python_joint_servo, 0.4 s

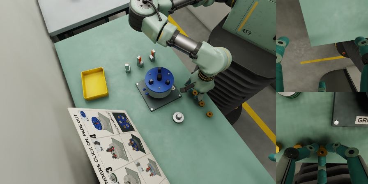R joints 97 22 -102 126 -119 95 33, 360 -52 27, 0 0 -100, -75 -66 0, 18, tips 0 -16 147, 15 9 146, -15 9 147. L joints 121 50 -105 95 -111 120 -86, 487 304 217, 0 0 -100, 0 -100 0, 142, tips 0 82 147, 71 -41 147, -71 -41 147. Torso joints 279. Base. Camera 731 3 689, -28 -34 -90, -68 73 -6
right.servo_j([1.685, 0.382, -1.772, 2.195, -2.079, 1.652, 0.581])
right.gripper.move(0.018)
right.move_thumb(0.000, -0.016, 0.147)
right.move_index(0.015, 0.009, 0.146)
right.move_middle(-0.015, 0.009, 0.147)
left.servo_j([2.111, 0.864, -1.829, 1.665, -1.931, 2.096, -1.507])
left.gripper.move(0.142)
left.move_thumb(0.000, 0.082, 0.147)
left.move_index(0.071, -0.041, 0.147)
left.move_middle(-0.071, -0.041, 0.147)
torso.move(0.279)
base.move(0.000, 0.000, 0.000)

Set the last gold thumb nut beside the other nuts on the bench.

right.servo_j([1.663, 0.377, -1.787, 2.192, -2.105, 1.642, 0.603])
right.gripper.move(0.003)
right.move_thumb(0.000, -0.008, 0.144)
right.move_index(0.005, 0.003, 0.141)
right.move_middle(-0.005, 0.002, 0.141)
